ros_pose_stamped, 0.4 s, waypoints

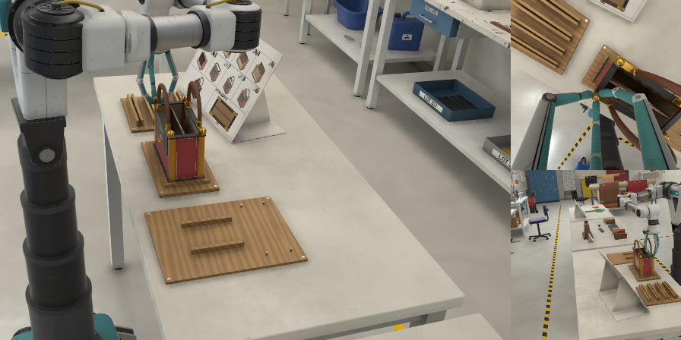R 339 228 160, 0 0 -100, -9 -100 0, 13, tips 0 -13 199, 13 6 199, -11 6 198. Base. Camera -138 -1256 909, 41 75 -53, 90 -43 8
pose: {position: {x: 0.3387, y: 0.2279, z: 0.1600}, orientation: {x: -0.999, y: 0.044, z: -0.002, w: 0.001}}
gripper: {position: 0.0133}
thumb: {thumb_x: 0.0000, thumb_y: -0.0128, thumb_z: 0.1985}
index: {index_x: 0.0127, index_y: 0.0060, index_z: 0.1992}
middle: {middle_x: -0.0105, middle_y: 0.0065, middle_z: 0.1983}
base: {forward: 0.0000, left: 0.0000, turn_left: 0.000}

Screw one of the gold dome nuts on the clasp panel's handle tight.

pose: {position: {x: 0.3387, y: 0.2279, z: 0.1602}, orientation: {x: -0.940, y: 0.342, z: -0.001, w: 0.001}}
gripper: {position: 0.0131}
thumb: {thumb_x: 0.0000, thumb_y: -0.0135, thumb_z: 0.1982}
index: {index_x: 0.0136, index_y: 0.0059, index_z: 0.1992}
middle: {middle_x: -0.0110, middle_y: 0.0074, middle_z: 0.1983}
base: {forward: 0.0000, left: -0.0001, turn_left: 0.000}
